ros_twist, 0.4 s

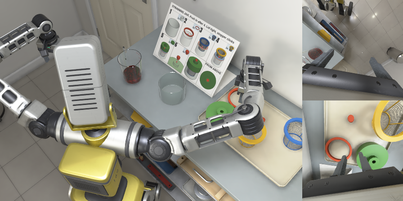R 437 -489 120, -1 0 -100, -99 16 1, 37. L 375 317 259, 0 0 -100, 0 100 0, 110. Base. Camera -415 -371 1229, 55 20 -81, 24 -97 -7

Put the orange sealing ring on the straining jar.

right_twist: {linear: {x: 0.019, y: -0.029, z: -0.105}, angular: {x: 0.00, y: -0.01, z: 0.42}}
right_gripper: {position: 0.033}
left_twist: {linear: {x: 0.000, y: 0.000, z: 0.000}, angular: {x: 0.00, y: 0.00, z: 0.00}}
left_gripper: {position: 0.110}
cmd_vel: {linear: {x: 0.000, y: 0.000}, angular: {z: 0.000}}
